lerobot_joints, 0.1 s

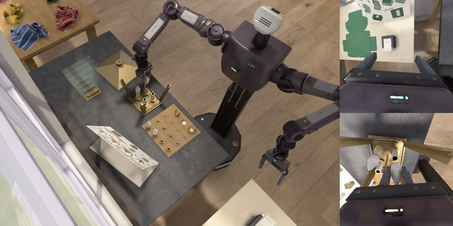R joints 66 91 -95 90 -61 12 -1, 330 -513 186, -1 20 -98, -100 0 1, 31. L joints -3 120 -6 126 -54 -7 110, 452 423 397, 41 22 -88, -27 -90 -35, 110. Torso joints 944. Base. Camera 1126 221 1725, -40 -26 -88, -64 77 7
{"right_j1.pos": 65.5, "right_j2.pos": 91.4, "right_j3.pos": -95.2, "right_j4.pos": 90.1, "right_j5.pos": -60.9, "right_j6.pos": 11.8, "right_j7.pos": -1.0, "right_grip.pos": 28, "left_j1.pos": -3.1, "left_j2.pos": 119.5, "left_j3.pos": -5.6, "left_j4.pos": 125.5, "left_j5.pos": -54.3, "left_j6.pos": -7.4, "left_j7.pos": 110.1, "left_grip.pos": 100, "t1.pos": 944.4, "forward.pos": 0.0, "left.pos": 0.0, "turn_left.pos": 0.0}

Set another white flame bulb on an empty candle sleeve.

{"right_j1.pos": 64.0, "right_j2.pos": 89.8, "right_j3.pos": -96.0, "right_j4.pos": 88.7, "right_j5.pos": -58.3, "right_j6.pos": 11.5, "right_j7.pos": -0.8, "right_grip.pos": 0, "left_j1.pos": -2.4, "left_j2.pos": 119.5, "left_j3.pos": -6.2, "left_j4.pos": 125.9, "left_j5.pos": -54.4, "left_j6.pos": -7.5, "left_j7.pos": 110.1, "left_grip.pos": 100, "t1.pos": 944.5, "forward.pos": 0.0, "left.pos": 0.2, "turn_left.pos": 0.0}
